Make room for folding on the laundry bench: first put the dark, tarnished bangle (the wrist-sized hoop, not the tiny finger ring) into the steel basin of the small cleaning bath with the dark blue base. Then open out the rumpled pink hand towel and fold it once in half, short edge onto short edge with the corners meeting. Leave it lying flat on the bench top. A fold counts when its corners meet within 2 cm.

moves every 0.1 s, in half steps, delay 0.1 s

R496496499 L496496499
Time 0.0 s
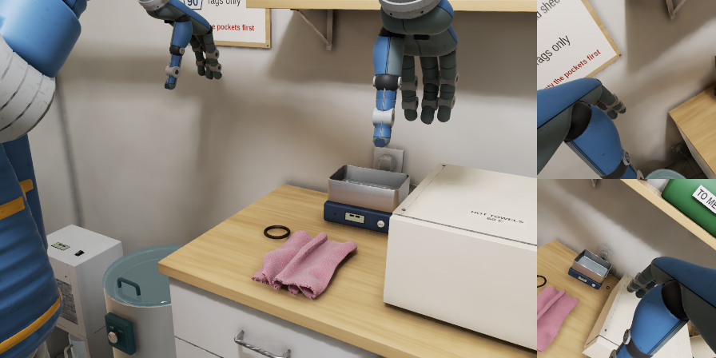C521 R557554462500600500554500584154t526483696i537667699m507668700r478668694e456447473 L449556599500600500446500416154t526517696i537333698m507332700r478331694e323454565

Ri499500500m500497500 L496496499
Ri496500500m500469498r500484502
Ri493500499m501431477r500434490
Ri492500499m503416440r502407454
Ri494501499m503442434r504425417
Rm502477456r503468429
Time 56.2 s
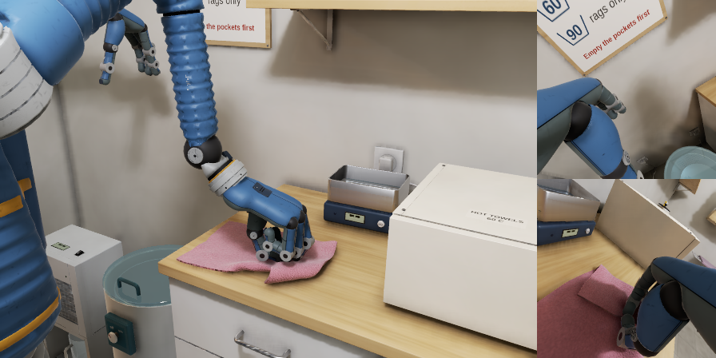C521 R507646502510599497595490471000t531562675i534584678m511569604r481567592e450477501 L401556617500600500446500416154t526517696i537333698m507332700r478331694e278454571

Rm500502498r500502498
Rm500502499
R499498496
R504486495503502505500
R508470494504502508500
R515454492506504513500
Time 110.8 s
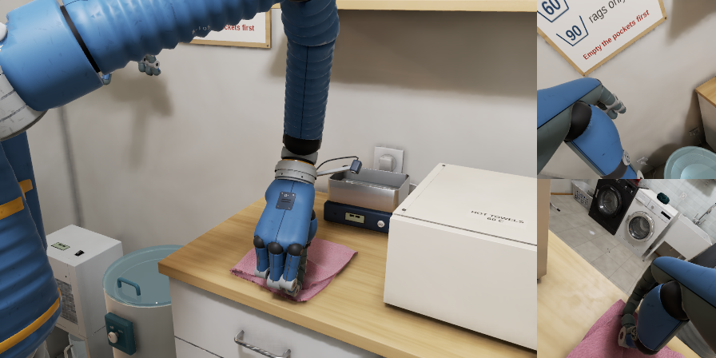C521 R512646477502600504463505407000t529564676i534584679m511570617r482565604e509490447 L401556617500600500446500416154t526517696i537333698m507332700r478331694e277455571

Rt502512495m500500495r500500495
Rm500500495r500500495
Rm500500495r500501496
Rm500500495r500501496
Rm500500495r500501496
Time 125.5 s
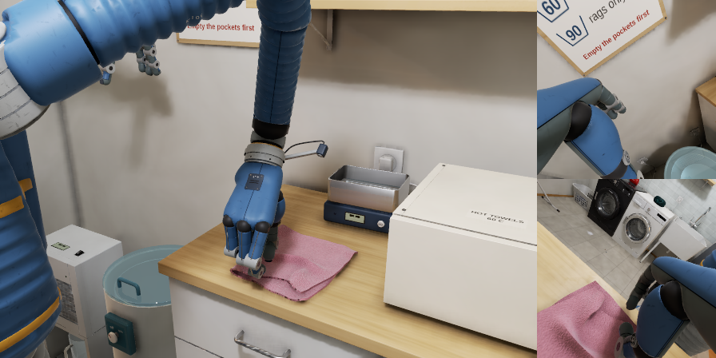C521 R497640489499600500469500405015t529546676i531605678m511570619r482565606e501488462 L401556617500600500446500416154t526517696i537333698m507332700r478331694e278454571

R509518503
R506524502i500499500
R503528499t500501500
R500526500
R498518499
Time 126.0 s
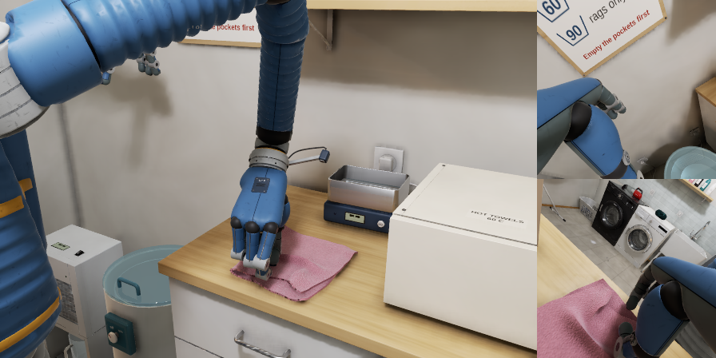C521 R499645490498600496472495404015t530546676i531604678m511570619r482565606e501493466 L401556617500600500446500416154t526517696i537333698m507332700r478331694e277454571

R498510499
hold
hold
hold
hold
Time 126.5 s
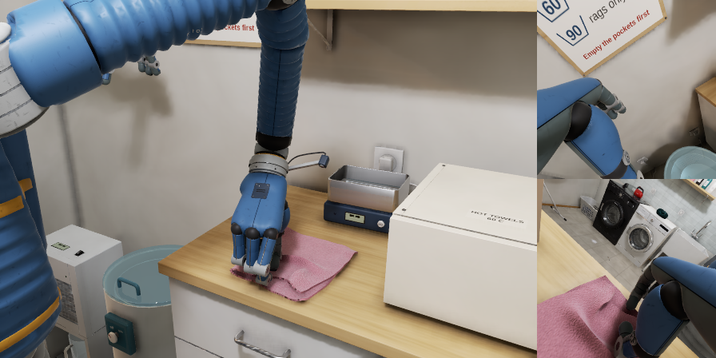C521 R499647490499600496473496404014t530547676i531604678m511570619r482565606e501494466 L401556617500600500446500416154t526517696i537333698m507332700r478331694e277454571

hold
Rt499504500i500495500
Rt500504500
Ri501495500
Rt500502500i500495500
Rt500502500i501495500
Rt500502500i501495500
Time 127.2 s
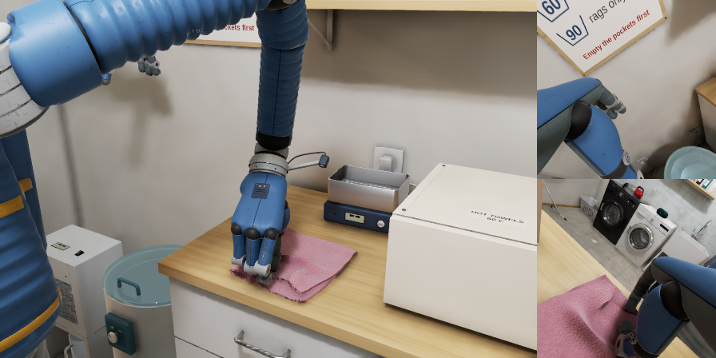C521 R499647490499600496473496404006t529551676i532597679m511570619r482565606e501494466 L401556617500600500446500416154t526517696i537333698m507332700r478331694e277454571

Rt500503500i501495500
Rt500504500i500495500
Rt500504500i500495500
Rt500504500i500494500
Rt500504500i501494500
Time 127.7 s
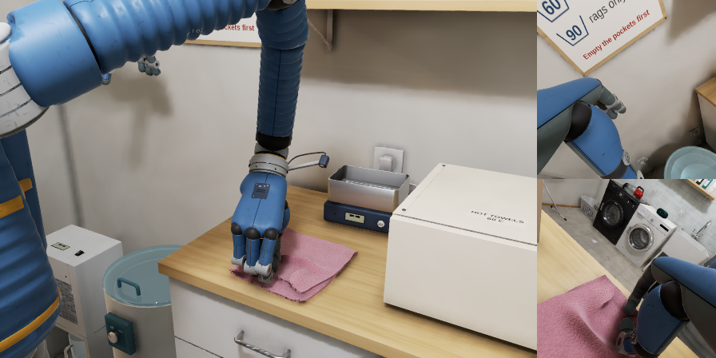C521 R499647490499600496473496404000t529555676i533590679m511570619r482565606e501494466 L401556617500600500446500416154t526517696i537333698m507332700r478331694e277454571

Rt500505500i501494499
Rt500505500i501494499
Rt500505500
Rt500505499i500497499
Rt501503498i501497498
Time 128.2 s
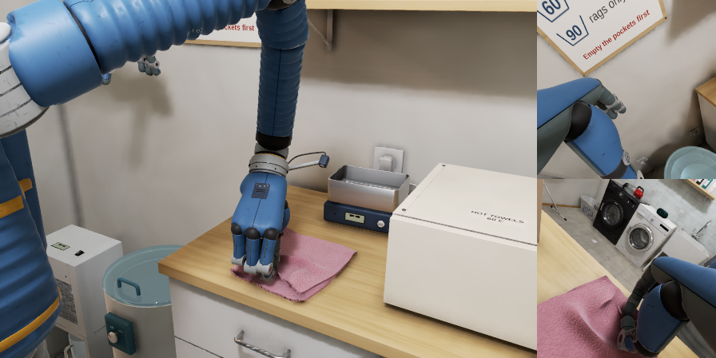C521 R499647490499600496473496404000t529560677i534584679m511570619r482565606e501494466 L401556617500600500446500416154t526517696i537333698m507332700r478331694e277454571

Rt501507497i501493496m500500496r500500496
Rt502510495i502489494m500499495r500500495
Rt502511495i502489494m500499495r500500495
Rm500500495r500500495
Rm500500495r500501495
Rm500500495r500501496
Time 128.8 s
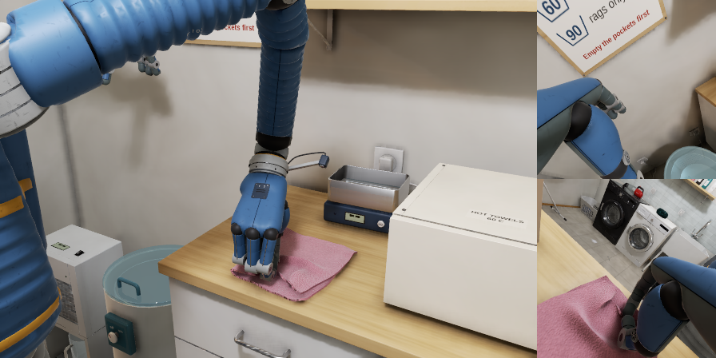C521 R499647490499600496473496404000t529561676i534582678m511569612r482565599e501494466 L401556617500600500446500416154t526517696i537333698m507332700r478331694e277454571

Rm500500495r500501496
Rm500500495r500501496
Rm500500495r500501496
Rm500501496r500501497
Rm500502497r500502498
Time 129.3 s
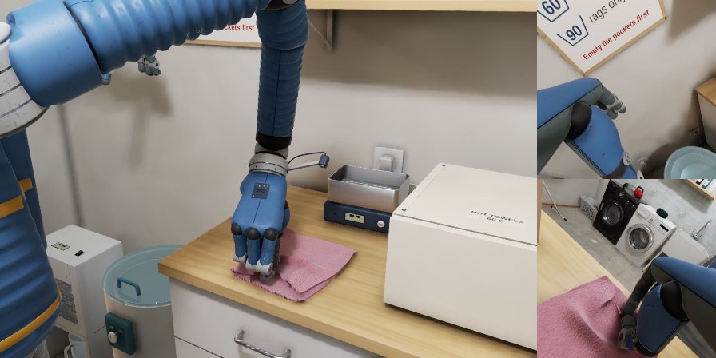C521 R499647490499600496472496404000t529561676i534582678m511569604r482567592e501494466 L401556617500600500446500416154t526517696i537333698m507332700r478331694e277454571

Rm500502498r500502498
R497488497503500499500
R492474491508500496500
R490458486514500496500
R486448480518500496500i502490494
